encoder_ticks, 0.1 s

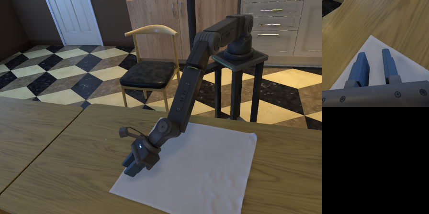R joints 59 77 56 -90 27 -65, 299 -665 822, -6 -79 -60, -99 10 -3, 26. Camera 837 -701 1415, -77 25 -58, 40 90 -14
2722,2926,2681,1023,2359,1310,26

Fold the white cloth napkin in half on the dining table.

2728,2942,2662,994,2349,1297,26
